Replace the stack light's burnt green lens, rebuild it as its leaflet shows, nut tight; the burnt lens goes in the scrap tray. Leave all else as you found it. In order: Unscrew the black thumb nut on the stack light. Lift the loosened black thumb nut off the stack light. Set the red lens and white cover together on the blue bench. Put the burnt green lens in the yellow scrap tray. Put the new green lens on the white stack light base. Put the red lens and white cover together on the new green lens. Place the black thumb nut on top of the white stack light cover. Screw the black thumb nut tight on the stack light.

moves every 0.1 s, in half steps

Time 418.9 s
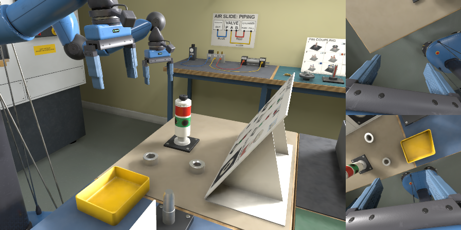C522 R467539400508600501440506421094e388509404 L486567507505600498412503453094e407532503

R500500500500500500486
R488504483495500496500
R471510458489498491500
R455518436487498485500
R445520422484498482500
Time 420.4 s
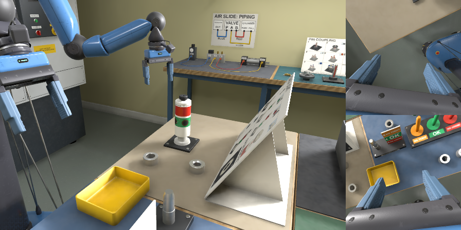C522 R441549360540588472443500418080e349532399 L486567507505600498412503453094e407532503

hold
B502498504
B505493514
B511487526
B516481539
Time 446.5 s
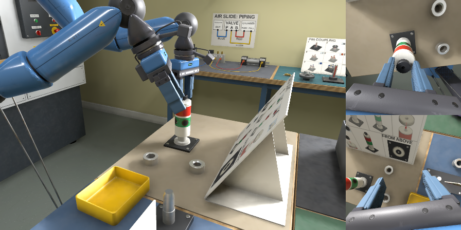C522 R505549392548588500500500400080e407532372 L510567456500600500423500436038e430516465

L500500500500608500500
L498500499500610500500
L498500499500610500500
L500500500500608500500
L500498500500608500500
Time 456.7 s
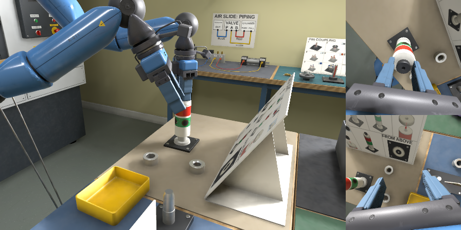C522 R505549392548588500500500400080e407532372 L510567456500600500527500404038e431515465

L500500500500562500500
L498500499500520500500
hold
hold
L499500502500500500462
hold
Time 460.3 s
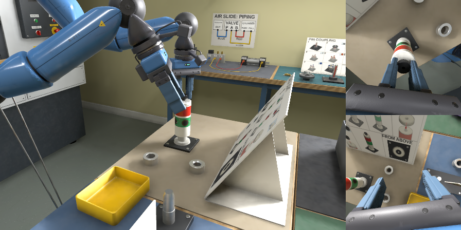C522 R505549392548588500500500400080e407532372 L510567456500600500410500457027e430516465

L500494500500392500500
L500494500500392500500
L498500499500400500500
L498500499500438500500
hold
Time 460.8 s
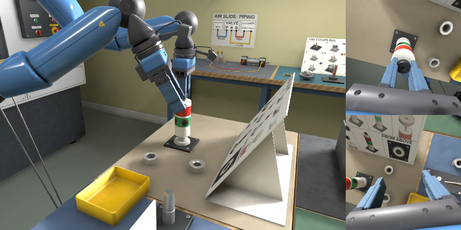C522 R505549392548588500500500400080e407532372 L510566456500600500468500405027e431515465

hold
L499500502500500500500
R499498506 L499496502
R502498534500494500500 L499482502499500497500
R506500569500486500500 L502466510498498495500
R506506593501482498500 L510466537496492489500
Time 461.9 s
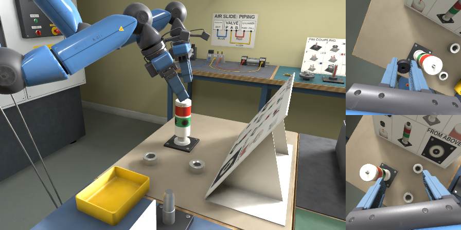C522 R506555430548587511524499403080e413528383 L516557480525597496484500401027e424521476

R503532605503482497500 L523494600497480472500
R507540600503482499500 L523492596497482472500
R514552585501486498500 L517496578499486478500
R517562565501490498500 L512498556500490485500
R517558536 L507498529501494492500
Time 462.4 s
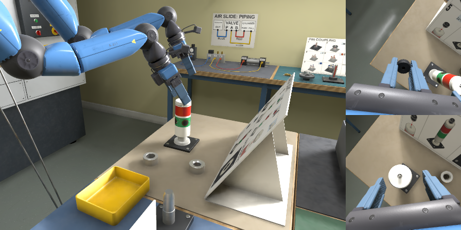C522 R509568455548586519537499407080e418523394 L520556504546589499499500400027e419523484

R514544513503498499500
R509522500
hold
hold
hold
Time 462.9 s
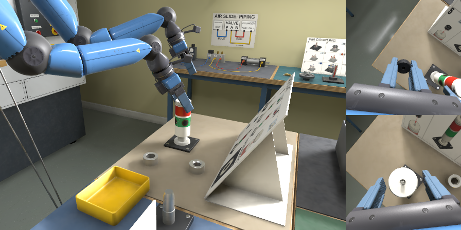C522 R511574456548585520538500408080e420521395 L521555504547588500500500400027e418523484

R499500502500500500460
R500500500500500500460
R500500500500500500460
hold
R498498499500500500460
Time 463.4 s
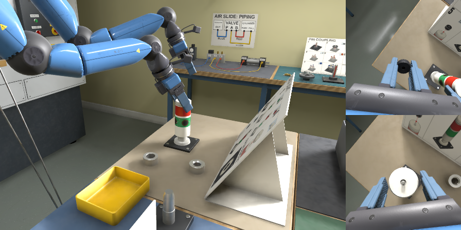C522 R511574456548586520538500408063e420521395 L521556505547588500500500400027e418523484

R498498499500500500460
R500500500500500500490 L500500500
R500500500500500500490
R500494500500500500490
R500468500
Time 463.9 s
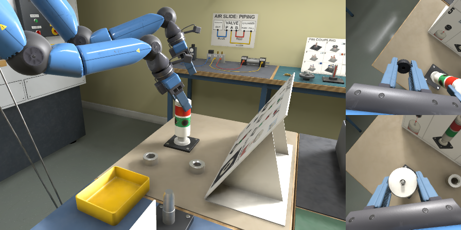C522 R511574456548586520538500408054e420521395 L521556505547588500500500400027e418523484

R500440500
R498426499
R497426497
R496444489
R493470477500502500500
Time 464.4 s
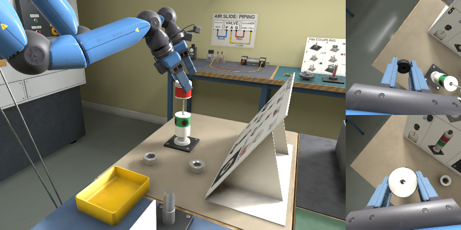C522 R510556455548585520538500408054e420521395 L521556505547588500500500400027e419523484

R485502451500506500500
R479530431499508502500
R478558428500508500500
R481578436500508500500
R483588446498508499500
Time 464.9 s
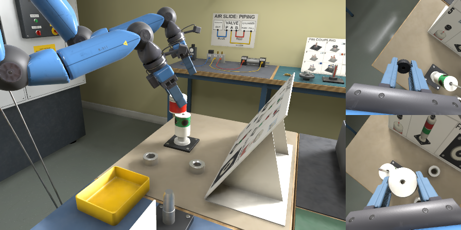C522 R505567439548586517532501405054e412528385 L521556504547588500500500400027e419523484

R485592456498508499500
R488598464500506500500
R491598472501504498500
R493590481501504498500
R496578489
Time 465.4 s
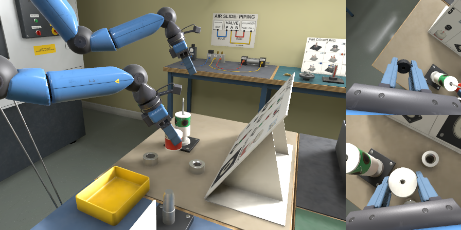C522 R503594430550586514527500404054e406531380 L521556505547588500500500400027e418523484

R498554495
R498534499
R500516500
R500504500
hold
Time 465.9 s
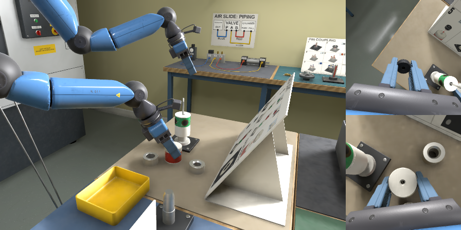C522 R503603429550585514527500404054e408531381 L521556505547588500500500400027e418523484

hold
R498500499500500500526
hold
hold
hold
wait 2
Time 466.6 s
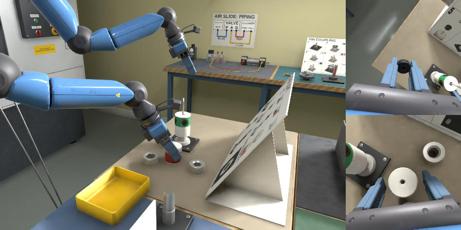C522 R503603429550585514527500404080e408531381 L521556505547588500500500400027e418523484

R496484500
R490460502
R485442513499498502500
R485432533498492504500
R489434554498490504500
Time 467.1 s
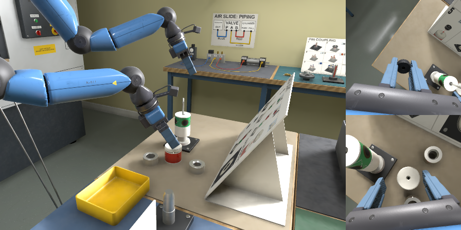C522 R500591432549586515529500404080e405532380 L521556505547588500500500400027e418523484

R495442570498490504500
R509458577499488502500
R525476575499490502500
R536496562501494503500
R541514545
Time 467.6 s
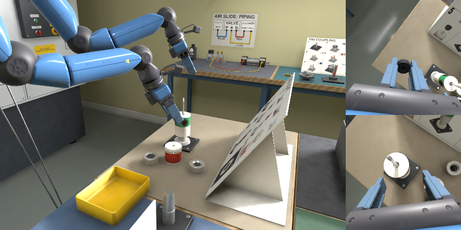C522 R504582452545587518537500407080e415525391 L521556505547588500500500400027e418523484

R539524526500498500500
R531524514
R519516506
hold
R500500500
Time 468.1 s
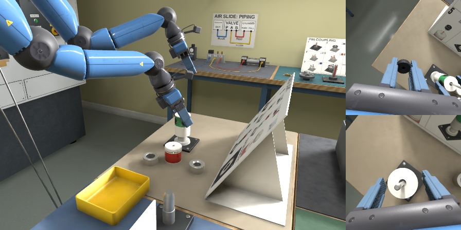C522 R511587456545587518538500408080e423519397 L521556505547588500500500400027e418523484

hold
hold
R500500500500500500460
R500500500500500500460
R500498500500500500460
hold
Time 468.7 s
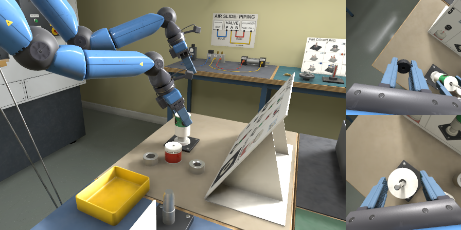C522 R511587456545587518538500408063e423519397 L521556505547588500500500400027e418523484

R498500499500500500460
R498500499500500500460
R500500500500500500490
R500500500500500500490
R500484500500500500490
R499456502
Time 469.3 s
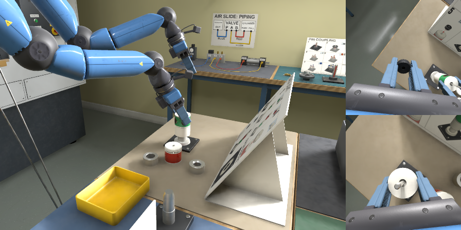C522 R511586456545587518538500408053e422519397 L521556505547588500500500400027e418523484

R499434502
R497424501
R497420501
R499420502
R496430498
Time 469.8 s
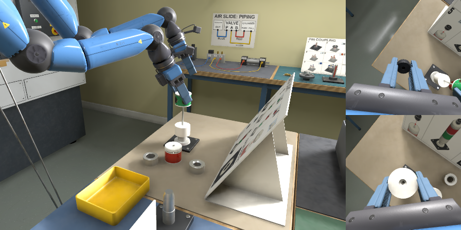C522 R511566456545587519538500408053e421520396 L521556504547588500500500400027e419523484

R494446493500502500500
R485470476500504500500
R469496451500506500500
R459516431500508500500
R452526421500512500500
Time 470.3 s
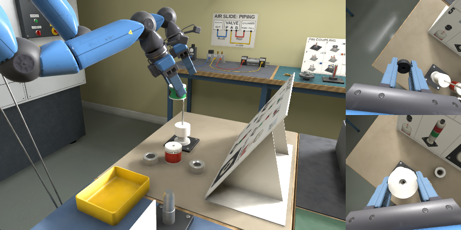C522 R504560447546587517534500406053e415526390 L521556505547588500500500400027e418523484

R449532418499514502500
R449536418499514502500
R449538418500514500500
R449536420498516499500
R450536420498516499500
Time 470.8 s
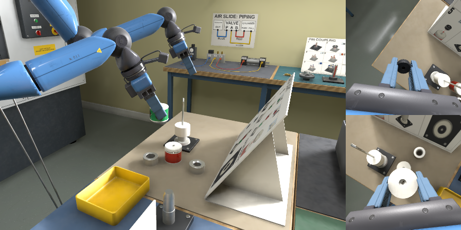C522 R491569423547587510521500402053e397534375 L521556505547588500500500400027e419523484

R451536419500516500500
R449538418500518500500
R448538417500518500500
R448538417500520500500
R449538418498520499500
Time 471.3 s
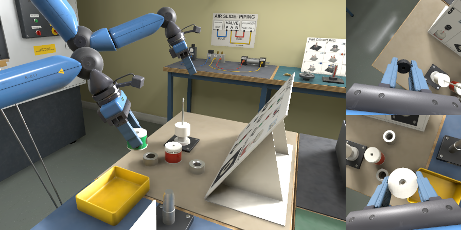C522 R477580400548587502504501400053e378536362 L521556505547588500500500400027e419523484

R450540420498520499500
R453542424500520500500
R462542439500516500500
R475542462498510499500
R489532482
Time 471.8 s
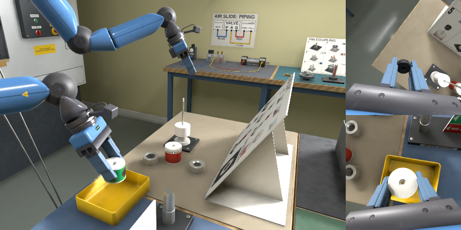C522 R466592382549587494488500401053e363535357 L521556505547588500500500400027e418523484

R496514494500502500500
hold
hold
hold
R500528500
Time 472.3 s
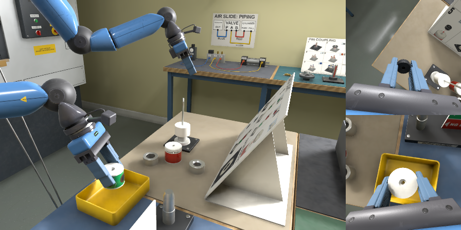C522 R466594381549587494487500401053e362534357 L521556505547588500500500400027e418523484

R500554500
R500552500
R499536502
R499518502
R500504500
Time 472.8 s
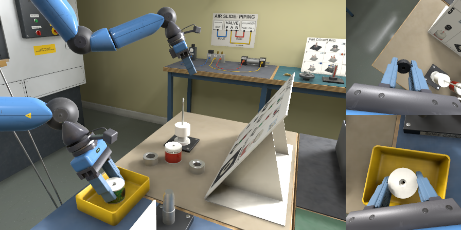C522 R466605381549587494487500401053e364535358 L521556505547588500500500400027e418523484

hold
hold
R500502500500500500527
hold
hold
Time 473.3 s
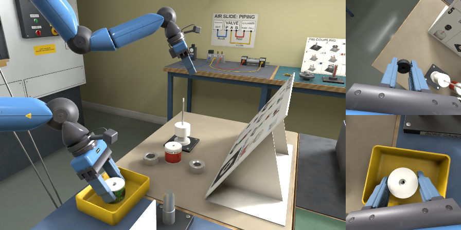C522 R466605381548587494487500401066e364535358 L521556505547588500500500400027e418523484

R500500500
hold
hold
R498494499
R495466496
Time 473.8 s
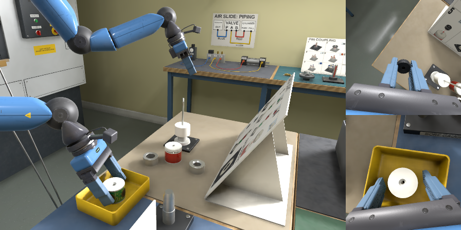C522 R465604381548587494487500401080e364535358 L521556505547588500500500400027e418523484

R493436490499504502500
R499420469499510502500
R508418444501516503500
R519430423501520503500
R530444410499524502500
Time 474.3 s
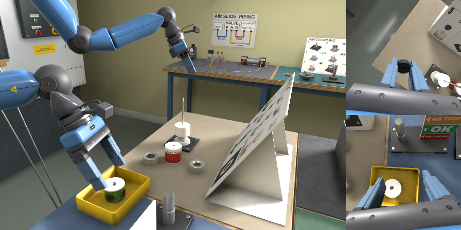C522 R468583367546588488474501403080e362534360 L521556505547588500500500400027e418523484

R533458403499526502500
R536466400499526502500
R537474398499526502500
R538480396500524500500
R537488394500524500500
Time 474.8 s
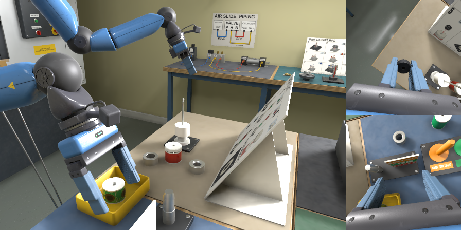C522 R479576340541589479453501412080e375536365 L521556505547588500500500400027e418523484

R537494394497522501500
R539502395497520501500
R539510395500520500500
R538518396500518500500
R537522398498518499500
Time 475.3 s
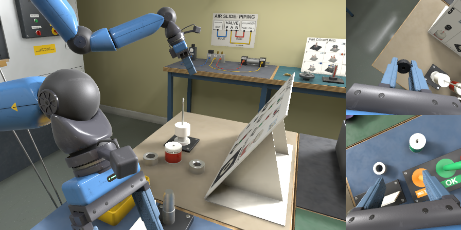C522 R490578312536589472437501422080e393535359 L521556505547588500500500400027e418523484

R538530401498516499500
R537540405498514499500
R534552415498512499500
R533560427498510499500
R523558449
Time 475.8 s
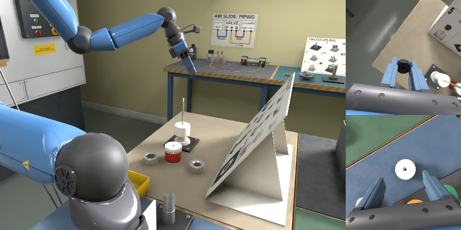C522 R500592289533589467429500430080e410530348 L521556505547588500500500400027e418523484

R514548473500504500500
R505528489
hold
hold
hold
